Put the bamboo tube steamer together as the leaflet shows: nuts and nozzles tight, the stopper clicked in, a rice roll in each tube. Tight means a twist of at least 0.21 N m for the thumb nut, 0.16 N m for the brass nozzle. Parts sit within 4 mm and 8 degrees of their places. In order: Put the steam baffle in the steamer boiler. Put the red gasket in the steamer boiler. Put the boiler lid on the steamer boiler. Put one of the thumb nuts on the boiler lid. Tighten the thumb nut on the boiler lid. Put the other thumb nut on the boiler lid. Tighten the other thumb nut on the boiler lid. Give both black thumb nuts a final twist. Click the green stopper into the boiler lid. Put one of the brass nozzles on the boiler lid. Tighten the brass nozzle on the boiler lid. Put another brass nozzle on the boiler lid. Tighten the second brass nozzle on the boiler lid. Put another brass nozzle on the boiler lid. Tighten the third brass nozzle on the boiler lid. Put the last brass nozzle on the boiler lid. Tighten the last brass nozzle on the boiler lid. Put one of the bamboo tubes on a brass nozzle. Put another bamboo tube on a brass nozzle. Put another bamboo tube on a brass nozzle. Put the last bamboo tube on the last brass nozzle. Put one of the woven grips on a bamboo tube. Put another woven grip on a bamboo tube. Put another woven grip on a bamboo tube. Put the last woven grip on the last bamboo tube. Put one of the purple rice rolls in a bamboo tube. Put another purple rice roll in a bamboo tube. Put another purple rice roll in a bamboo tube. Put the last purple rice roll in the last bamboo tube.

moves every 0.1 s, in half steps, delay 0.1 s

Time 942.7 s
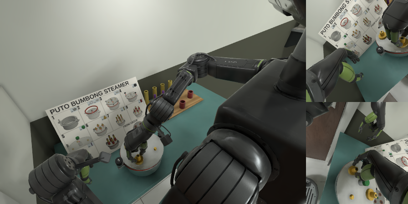C538 R478633334500600499404499473004t502534624i528561625m506545570r491540563l479540556e545575405 L438626315500600500536500407041t515481624i523425625m506425625r490460566l478461560e484634266

Rt510513498i494488496
Rt512508499i495491497
hold
Rt510508498i496493497
Rt511508498
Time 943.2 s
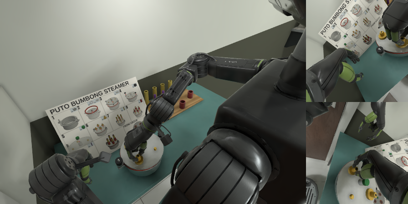C538 R478633334500600499404499473000t505538624i525556625m506545570r491540563l479540556e545575405 L438625315500600500536500407041t515481624i523425625m506425625r490460566l478461560e484634266

Rt512509497i495492497
Rt513510496i496492496
Ri495492496
Rt514511496
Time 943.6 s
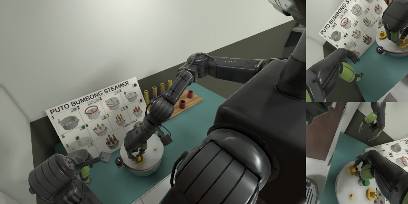C538 R478633334500600499404499473000t505536624i521557625m506545570r491540563l479540556e545575405 L438626315500600500536500407041t515481624i523425625m506425625r490460566l478461560e484634266

hold
Rt511511497i500490497
Rt508506498i500495498
Rt508497500i499503500
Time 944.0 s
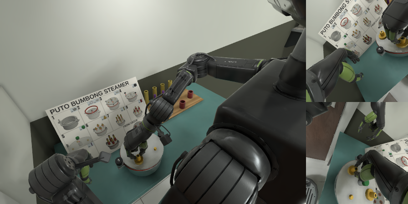C538 R477633335500600499404499473002t509535623i516560625m506545570r491540563l479540556e545575405 L438626315500600500536500407041t515481624i523425625m506425625r490460566l478461560e484634266

Rt508494500i498506500
Rt507495501
Rt501497500
Ri500501500
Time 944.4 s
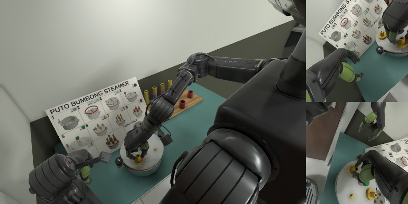C538 R478633334500600499404499473010t516530624i515565625m507545570r491540563l479540556e545575405 L438625315500600500536500407041t515481624i523425625m506425625r490460566l478461560e484634266

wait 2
Rt499500501i500500501m500500502r500500502l500500501
Rt499499501l500500502
Rt499498501i500501501
Rt500498500i500501500m500500502r500501501l500500502
Rl500500502e500510498
R504500500
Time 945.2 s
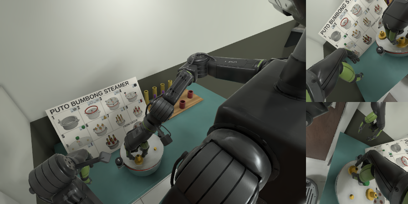C538 R478633334500600499404499473013t515527625i515567626m507545572r491540565l479539558e545575405 L438626315500600500536500407041t515481624i523425625m506425625r490460566l478461560e484634266

Rm500499501
hold
hold
Re500510498
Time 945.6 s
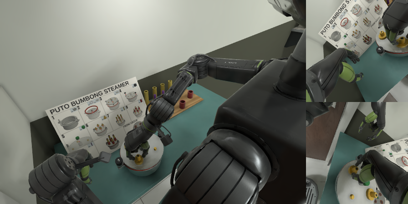C538 R478634334500600499404499473014t515527624i515567626m507544574r491541566l479539560e545577405 L438625315500600500536500407041t515481624i523425625m506425625r490460566l478461560e484634266

R502500500
Re500516496
R502500498
Re502516496
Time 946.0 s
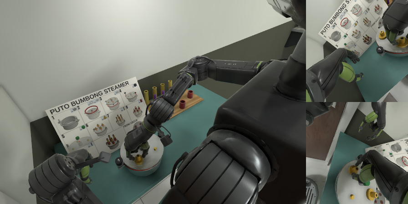C538 R478634334500600499404500473014t515527624i515567626m507544574r491541566l479539560e545579405 L438626315500600500536500407041t515481624i523425625m506425625r490460566l478461560e484634266

hold
R502500500e502516498
hold
R504500500e502516496
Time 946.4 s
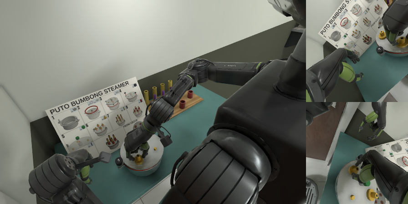C538 R478634334500600499404500473014t515527624i515567626m507544574r491541566l479539560e546582404 L438626315500600500536500407041t515481624i523425625m506425625r490460566l478461560e484634266

hold
R504500500
hold
hold
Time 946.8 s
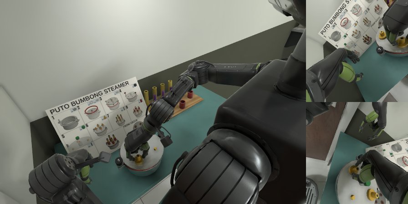C538 R478635334500600499404499473014t515527624i515567626m507544574r491541566l479539560e546584404 L438626315500600500536500407041t515481624i523425625m506425625r490460566l478461560e484634266

hold
R502496500
R502494500
R502492500
R504492500
R504494500
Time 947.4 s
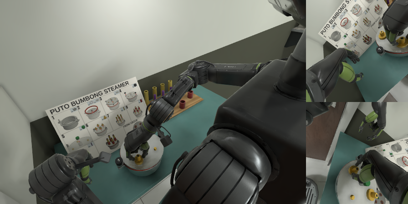C538 R478634334500600499404499473014t515527624i515567626m507544574r491541566l479539560e546583404 L438626315500600500536500407041t515481624i523425625m506425625r490460566l478461560e484634266

hold
hold
Rt500505500i500494500
hold
Rt500505500i500494500
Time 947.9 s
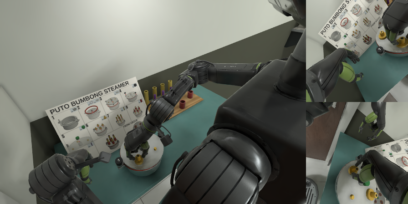C538 R478633334500600499404499473010t515529624i515565626m507544574r491541566l479539560e546583404 L438626315500600500536500407041t515481624i523425625m506425625r490460566l478461560e484634266

Rt500504500i501494500
Rt500504500i500498500
Rt500501500i501496499
Rt500505498i501492497m500500499r499500499l500500499
Rt501510497i502487496m500500497r499500497l500500497
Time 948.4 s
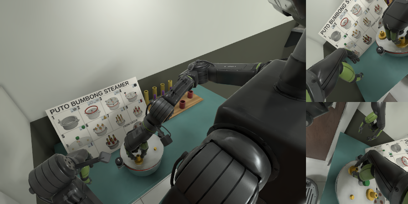C538 R478633334500600499404499473005t515533624i516560626m507544573r490541565l479540559e546583404 L438626315500600500536500407041t515481624i523425625m506425625r490460566l478461560e484634266

Rt501512496i502485495
Rm500500497r500500497l501500497
Rt501512496m500500497r500500497l501501498
Rm500500497l501501498
Rm500500497r500500497l500500498
hold
Rm500500497r500501497l500500498
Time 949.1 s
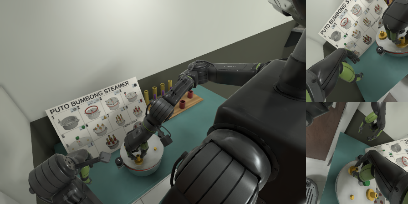C538 R478634334500600499404499473004t516533624i516560626m507544568r490540560l479540554e546583404 L438626315500600500536500407041t515481624i523425625m506425625r490460566l478461560e484634266

hold
hold
R502496500m500500497r500501498l500501498
hold
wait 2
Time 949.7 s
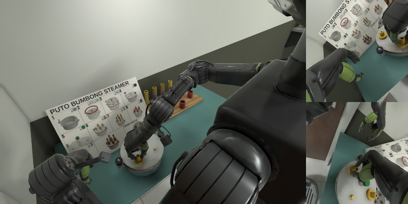C538 R478634334500600499404499473004t516533624i516560626m507544564r490542557l478541551e546583404 L438626315500600500536500407041t515481624i523425625m506425625r490460566l478461560e484634266

hold
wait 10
R504496500500508500500
R504496500500520500500
R504498500500528500500
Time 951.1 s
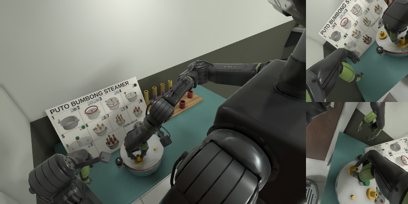C538 R478633334500600499403499477004t515533624i516560626m507544563r490542556l478541551e546583404 L438626315500600500536500407041t515481624i523425625m506425625r490460566l478461560e484634266

R504498500500530500500
R504496500500530500500
R504496502500530500500t503510497i502488496m500501500r500501499l500501500
R502498502502532500500t503511497i502487496
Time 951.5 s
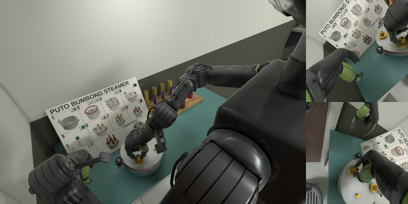C538 R478633334499600498400499499003t514533624i516559626m507544563r490542556l478541551e544586401 L438626315500600500536500407041t515481624i523425625m506425625r490460566l478461560e484634266

R502498500502532500500i502486495
R502498500500532500500t504512496
R502498502500532500500
R502498502502532498500
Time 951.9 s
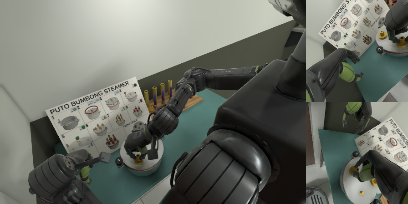C538 R477634333499600498403500522002t516534624i516558625m507545563r490543556l478542551e541588396 L438626315500600500536500407041t515481624i523425625m506425625r490460566l478461560e484634266

R502498502502532500500
R502498502500532500500
R502498502500532500500t499508498
R502498502502532500500
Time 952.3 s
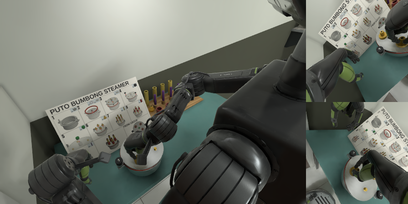C538 R477634333499600498411500545000t518537623i516557625m507545563r490543556l478542551e538590390 L438626315500600500536500407041t515481624i523425625m506425625r490460566l478461560e484634266

R504498502502524500500
hold
Rt498507498
R506498504500500498500
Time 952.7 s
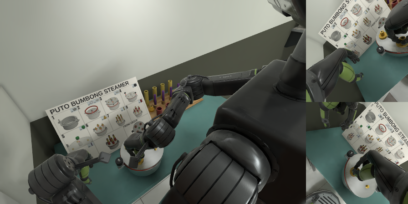C538 R476634333499600499417499556000t518539623i517553624m507545563r490543556l478542551e536591386 L438626315500600500536500407041t515481624i523425625m506425625r490460566l478461560e484634266

hold
Ri501491497
R504498500500500500500t498505498i501493498r500500501l501499501
Rt497499500i500500499m499500502r500498503l501498503
Rt497492501i499508501m499500506r500498506l501498506
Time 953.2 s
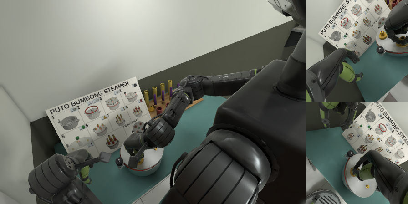C538 R476633333499600498418500557000t518540623i517553624m507545563r490543556l478542551e536591386 L438626315500600500536500407041t515481624i523425625m506425625r490460566l478461560e484634266

R504498502t497490502i498511502m500499507r500498509l501498507
Rt497490502i498511502m500499505l500499505
Ri499507501m500500503
Rt500498500i500502500m500500502l500500501
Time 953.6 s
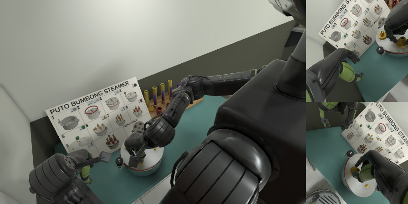C538 R477633333499600499418500557009t515530625i515564626m507544570r490540565l479539559e536591386 L438625315500600500536500407041t515481624i523425625m506425625r490460566l478461560e484634266

Rm500500502
Rt500501500i500499500m500500502
hold
Rm500500502
hold
Rm500499501
hold
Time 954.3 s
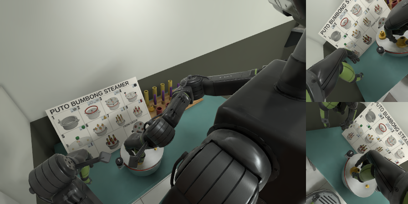C538 R476634333499600499418500557009t515530625i515564626m507543574r490540566l479539559e536591386 L438626315500600500536500407041t515481624i523425625m506425625r490460566l478461560e484634266

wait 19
R502498502500486500500
R500498504500462500500
R500498506500444500500
R502498506500438500500
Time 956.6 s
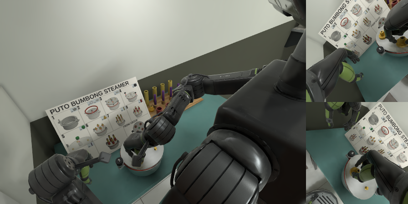C538 R476634333500600499411500546009t515530625i515564626m507543574r490540566l479539559e538590389 L438626315500600500536500407041t515481624i523425625m506425625r490460566l478461560e484634266

R500498506500440502500
R498498506498442502500t499501499
R498498506498442500500
R498498506500440500500t497503499
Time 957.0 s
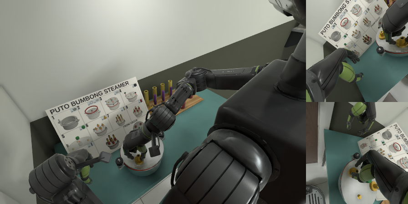C538 R476634334500600499400500502012t517527625i515564626m507543574r490540566l479539559e543588398 L438625315500600500536500407041t515481624i523425625m506425625r490460566l478461560e484634266

R498496506500438502500t496505499
R502498498500518500500t496506499
Rt495507498
Rt498507498
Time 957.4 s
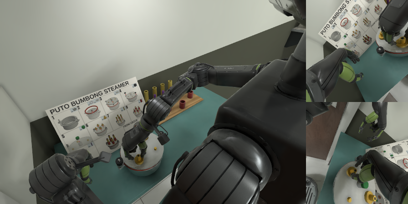C538 R476634335501600499402501479013t515526625i515564626m507543574r490540566l479539559e545587402 L438625315500600500536500407041t515481624i523425625m506425625r490460566l478461560e484634266

Rt501508498
Rt502509498
R500496500498508502500t503509498
R500496500498522502500t504510498
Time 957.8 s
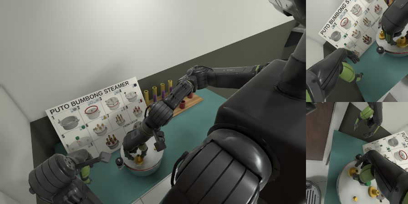C538 R476634334501600499401501488013t511526624i515564626m507543574r490540566l479539559e545588400 L438625315500600500536500407041t515481624i523425625m506425625r490460566l478461560e484634266

R500496498500534500500t504510498
R500496496500540500500t504511498
R500496496500540500500
R498496498500540502500t504511498e481502471
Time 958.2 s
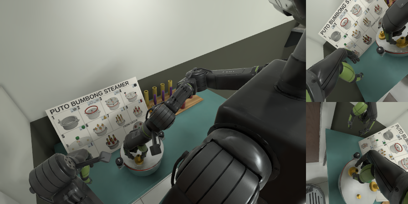C538 R476634334501600498400501509011t513528624i515564626m507543574r490540566l479539559e543590397 L438625315500600500536500407041t515481624i523425625m506425625r490460566l478461560e484634266

R498496498500534502500t505510498
R498498500500520500500
R500498502500508500500t502509498
hold
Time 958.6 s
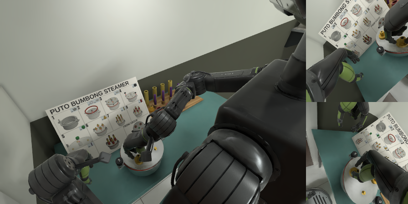C538 R476634333500600498405501530007t518532624i515564626m507543574r490540566l479539559e540591393 L438626315500600500536500407041t515481624i523425625m506425625r490460566l478461560e484634266

Rt499505499
Rt497500500i500494500
Rt497498501
Rt497497501i501494500
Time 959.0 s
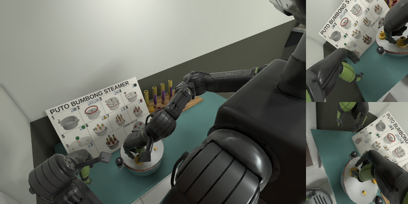C538 R476634333500600498405501531006t518533624i515563626m507543574r490540566l479539559e540591393 L438625315500600500536500407041t515481624i523425625m506425625r490460566l478461560e484634266

R502498502t497498500i501493500
R504498500i501494500
Ri501493499
Rt498507499i501496498
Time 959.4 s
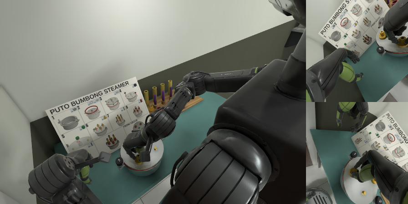C538 R476634333500600498405501531005t517529625i516555626m507543574r490540566l479539559e540591393 L438626315500600500536500407041t515481624i523425625m506425625r490460566l478461560e484634266

Rt499511497i501493496m500500497r500500498l500500498
Rt499510498i501495497r500500497
Rt499510498i501494498m500500497l501500497
Rt499510498i501493498m500500497r500500497
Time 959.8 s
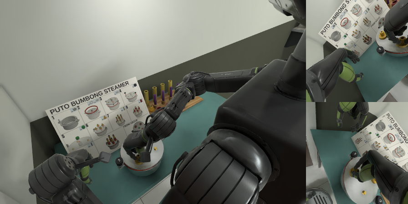C538 R476634333500600498405501531001t517532624i517552624m507543572r490540564l479539558e540591392 L438626315500600500536500407041t515481624i523425625m506425625r490460566l478461560e484634266

Rt499511497i501492497m500500497r500500497l501501498
R502498502t499511496i501491496m500500497l500500498
Rt499512496i502490496m500500497r500500497l500500498
Rt499512496i502490496m500500497l500500498
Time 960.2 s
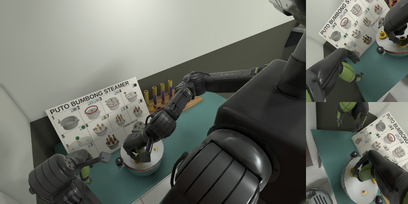C538 R476634333500600498405501531000t517534624i517551624m507543568r490540561l479540555e540591392 L438626315500600500536500407041t515481624i523425625m506425625r490460566l478461560e484634266

R504496502m500500497r500501497l500501498
R504496502m500500497l500501498
Rm500501498
R502498502t497501502i499502502m500500510r500499508l500499507
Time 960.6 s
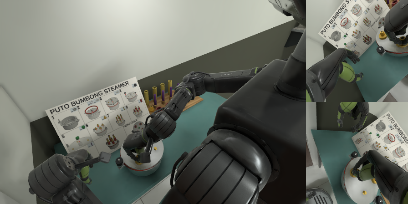C538 R476634333500600498405501531000t518538623i518549624m507544565r490541558l479540552e540591392 L438626315500600500536500407041t515481624i523425625m506425625r490460566l478461560e484634266

R502498500
Rt497503501i499501501
Rt498505500
Rt498507498i501493498m500500499
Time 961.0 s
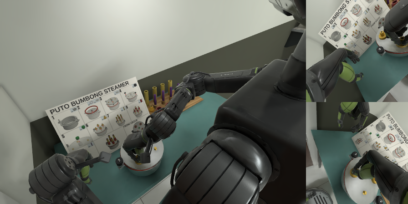C538 R476634332500600498405501531000t517538625i517552626m507543574r490540565l479539559e540591392 L438625315500600500536500407041t515481624i523425625m506425625r490460566l478461560e484634266

R502498502t499512496i502488496m500500497r500501498l500500498
Rt499515494i502485494r500500497
Rt499512495i502489496m500500497l501500497
Rt499511496i502491497m500500497r500500497
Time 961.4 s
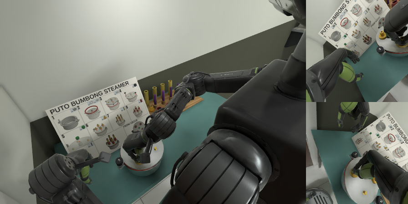C538 R476634332500600498405501531000t517540625i517550625m507544572r490540563l479539558e540591392 L438626315500600500536500407041t515481624i523425625m506425625r490460566l478461560e484634266

Rt499513496i502489496m500500497r500500497l501501498
Rt498511497i501492497m500500497l500500498
Rt499509497i501494498
Rt498502498i500502500m500500501r500500501l500500501
Rt498492499i498514502m500500505r500500502l500500502
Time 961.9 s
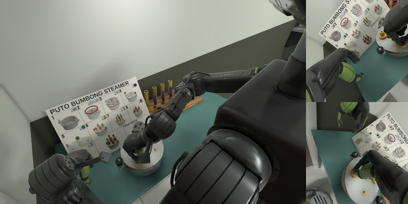C538 R476634332500600498405501531000t517539625i517549625m507544568r491540560l479540555e540591392 L438626315500600500536500407041t515481624i523425625m506425625r490460566l478461560e484634266

Rt498487500i498517501m500500506r499501505
Rt498488500i498516500l500500502
Rt497491500i499510499
Rt499497500i500504499r500500502l500500502
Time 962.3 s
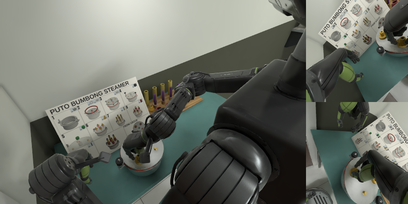C538 R476634333500600498405501531010t516528625i515563627m507543573r490540565l479540557e540591392 L438626315500600500536500407041t515481624i523425625m506425625r490460566l478461560e484634266

hold
Rt500501500
Rl500499501
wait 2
R504492500t500499500i499502500
R504488500t500498500i499503500
